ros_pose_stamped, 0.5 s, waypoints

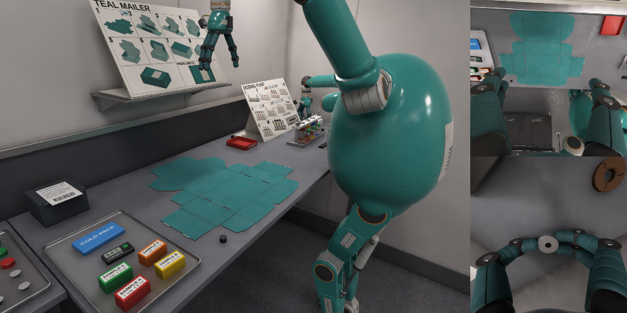R 528 -565 5, -1 -1 -100, 83 -56 0, 22, tips 0 -22 129, 12 17 131, -12 17 131. L 395 378 398, 1 0 -100, 0 -100 0, 126, tips 0 75 145, 12 -74 147, -12 -74 147. Base. Camera -207 1061 461, 58 -72 -38, -78 -62 0
right_pose: {position: {x: 0.5279, y: -0.5646, z: 0.0046}, orientation: {x: 0.884, y: 0.467, z: -0.007, w: 0.002}}
right_gripper: {position: 0.0218}
right_thumb: {thumb_x: 0.0000, thumb_y: -0.0219, thumb_z: 0.1291}
right_index: {index_x: 0.0115, index_y: 0.0169, index_z: 0.1306}
right_middle: {middle_x: -0.0115, middle_y: 0.0172, middle_z: 0.1306}
left_pose: {position: {x: 0.3955, y: 0.3782, z: 0.3976}, orientation: {x: -1.000, y: 0.000, z: -0.003, w: 0.002}}
left_gripper: {position: 0.1261}
left_thumb: {thumb_x: 0.0000, thumb_y: 0.0751, thumb_z: 0.1454}
left_index: {index_x: 0.0115, index_y: -0.0741, index_z: 0.1465}
left_middle: {middle_x: -0.0115, middle_y: -0.0741, middle_z: 0.1465}
base: {forward: 0.0000, left: 0.0000, turn_left: 0.000}

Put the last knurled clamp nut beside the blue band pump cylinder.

right_pose: {position: {x: 0.5274, y: -0.5636, z: 0.0212}, orientation: {x: 0.884, y: 0.467, z: -0.006, w: 0.002}}
right_gripper: {position: 0.0045}
right_thumb: {thumb_x: 0.0000, thumb_y: -0.0036, thumb_z: 0.1193}
right_index: {index_x: 0.0115, index_y: 0.0026, index_z: 0.1230}
right_middle: {middle_x: -0.0115, middle_y: 0.0019, middle_z: 0.1230}
left_pose: {position: {x: 0.3954, y: 0.3782, z: 0.3978}, orientation: {x: -1.000, y: 0.000, z: -0.003, w: 0.003}}
